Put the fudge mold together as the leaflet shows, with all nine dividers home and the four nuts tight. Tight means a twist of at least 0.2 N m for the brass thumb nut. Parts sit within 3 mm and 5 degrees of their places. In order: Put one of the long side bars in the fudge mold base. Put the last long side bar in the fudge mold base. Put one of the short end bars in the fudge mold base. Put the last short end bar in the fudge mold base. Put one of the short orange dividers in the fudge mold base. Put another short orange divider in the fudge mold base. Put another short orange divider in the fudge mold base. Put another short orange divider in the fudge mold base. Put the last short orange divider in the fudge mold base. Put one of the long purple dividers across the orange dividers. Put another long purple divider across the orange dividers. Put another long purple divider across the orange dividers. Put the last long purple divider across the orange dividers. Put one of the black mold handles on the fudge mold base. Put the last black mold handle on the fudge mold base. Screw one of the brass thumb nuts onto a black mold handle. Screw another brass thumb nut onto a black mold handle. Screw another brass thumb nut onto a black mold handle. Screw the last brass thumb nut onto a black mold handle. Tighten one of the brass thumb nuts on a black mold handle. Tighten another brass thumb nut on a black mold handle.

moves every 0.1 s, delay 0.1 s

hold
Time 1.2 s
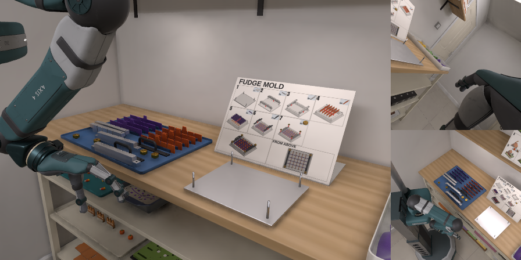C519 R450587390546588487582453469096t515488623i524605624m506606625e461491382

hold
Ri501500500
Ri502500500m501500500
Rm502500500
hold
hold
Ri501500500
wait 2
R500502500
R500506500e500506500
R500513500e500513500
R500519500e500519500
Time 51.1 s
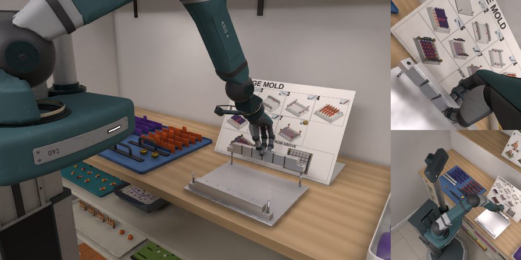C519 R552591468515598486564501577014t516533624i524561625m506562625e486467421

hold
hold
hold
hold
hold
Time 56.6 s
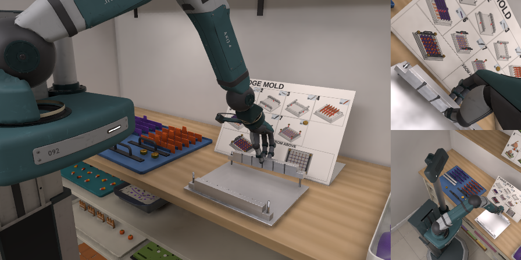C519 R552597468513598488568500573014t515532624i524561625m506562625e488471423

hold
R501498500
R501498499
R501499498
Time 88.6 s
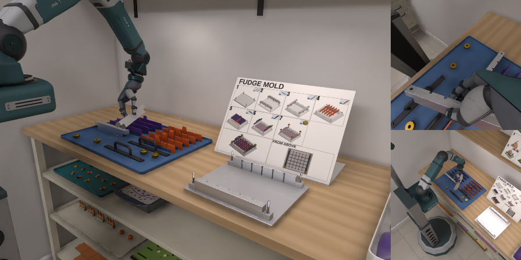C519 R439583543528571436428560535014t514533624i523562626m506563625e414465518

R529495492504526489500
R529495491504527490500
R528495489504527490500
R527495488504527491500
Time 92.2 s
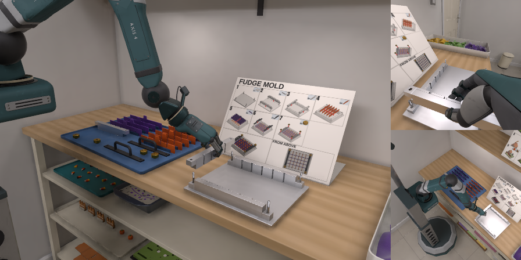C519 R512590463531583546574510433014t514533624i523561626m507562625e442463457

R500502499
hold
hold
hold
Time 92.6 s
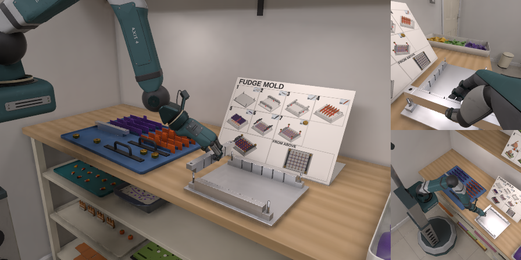C519 R512591463531583546574510433014t514533624i523561626m507562625e443464457

R501499503501500500500
R502500506
R504504508502501501500
R504506509503501501500t504524491m499486493
R503507507
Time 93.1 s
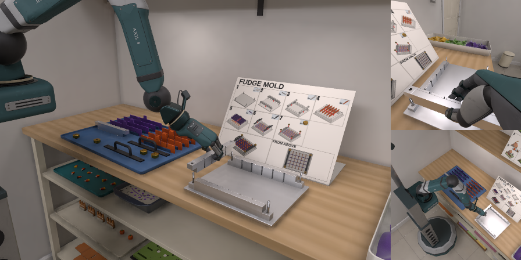C519 R513592465531582548573512433014t514533624i523561626m507562625e444465458

R500506503
R499503500
R500500500
R500499500
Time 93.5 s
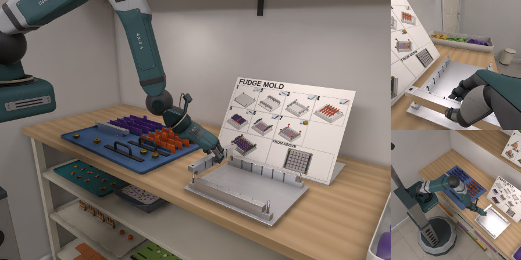C519 R513595466531582549573513433014t514532624i523561626m507562625e445467459

hold
hold
R500499500500499499500
R500501501499499498500
R500503501
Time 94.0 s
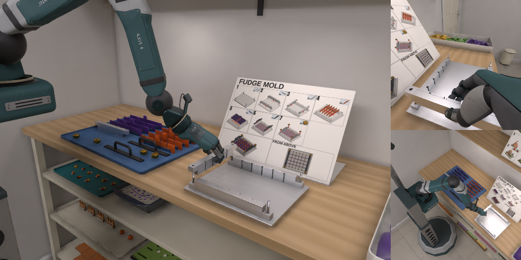C519 R514595466531581549573512433014t514532624i523561626m507562625e445467459

R500505501
R500507500
R500507500
hold
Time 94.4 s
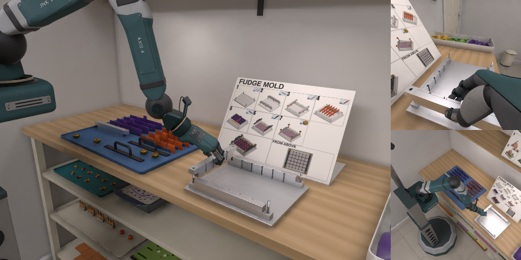C519 R514598467532581549574511433014t514532624i523561626m507562625e447470459

hold
R499499500
hold
R499500500500499499500
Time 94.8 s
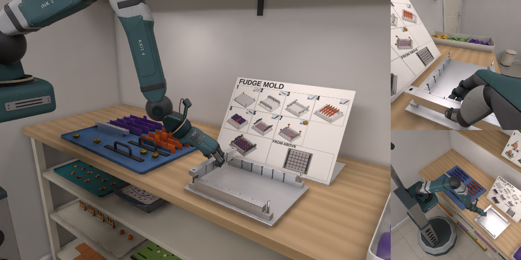C519 R514598467532581549574511433014t514532624i523561626m507562625e447470459

R499501500499499498500
R498503500498498498500
R498504500498498497500
R499504500498498497500
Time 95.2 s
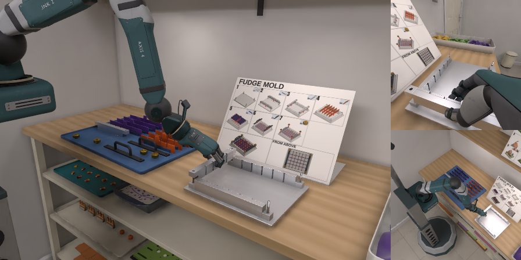C519 R513599467533582548575508435014t515532624i523561626m507562625e448472459

R500503500
R501501501
R501500501
R501500502
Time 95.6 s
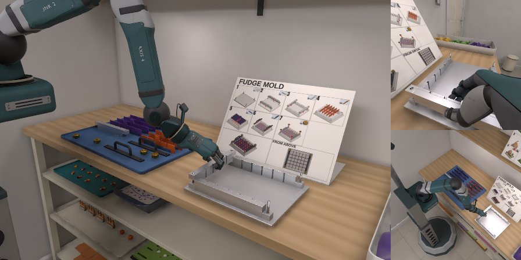C519 R514601467534581547576505436014t515532624i523561626m507562625e449473459

R500501502
hold
R499501501
R499501500
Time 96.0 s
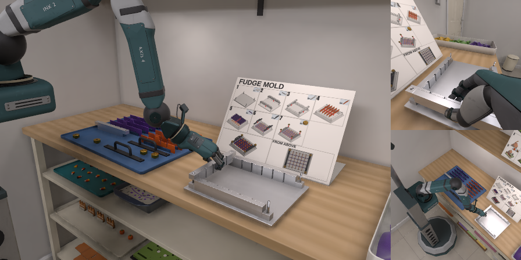C519 R514601467534581547576505436014t515532624i523561626m507562625e449474459

R499502500
R499501499
R500500499
R501499500
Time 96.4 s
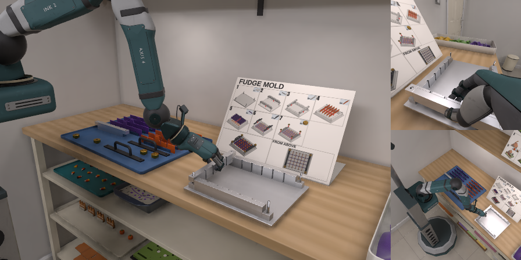C519 R514602467534581547576505436014t515532624i523561626m507562625e449475459

hold
R500499501
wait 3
R501499500499499501500
R501498499497498502500
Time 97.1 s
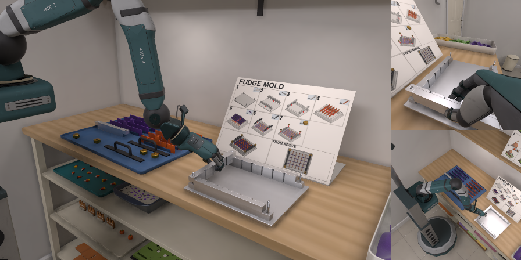C519 R514602467534581547576505436014t515532624i523561626m507562625e449474459

R500498499498498501500m499488495
R498499500
R498500501
R499500502
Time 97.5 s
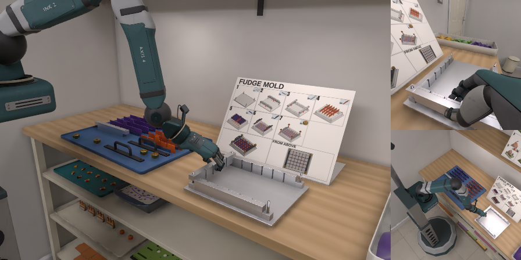C519 R514602466532583546578505437014t515532624i523561626m507562625e449474459

R500499502
R501499502
R501499501
hold
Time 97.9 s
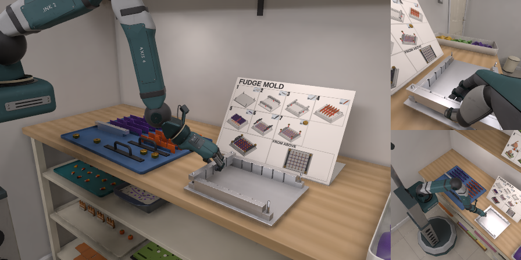C519 R514602467532583546578505437014t515532624i523561626m507561625e449474459

R500500499
hold
R499499499
R498499500
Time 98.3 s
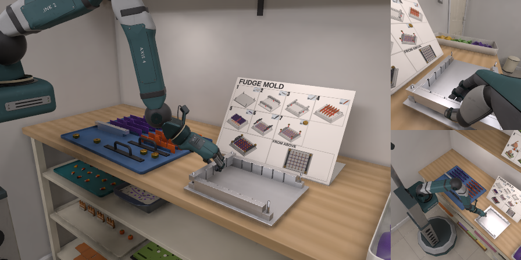C519 R514602467532583546578505437014t515532624i523561626m507561625e449474459

R498499501
R499499502
R500499502500499500500
hold
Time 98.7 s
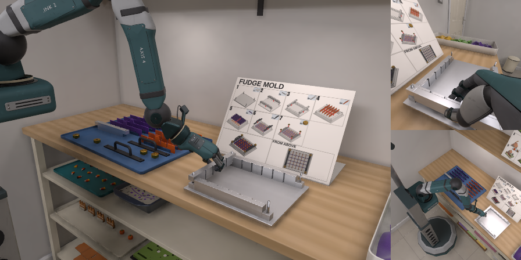C519 R514602467532583546578505437014t515532624i523561626m507561625e449474459

R500499501
R500499500
Rt502525491
hold
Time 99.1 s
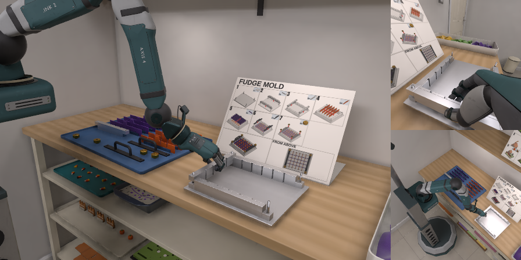C519 R514602467532583546578505437014t515532624i523561626m507561625e449474459

hold
R499502500
R499505500499499499500
R499505500
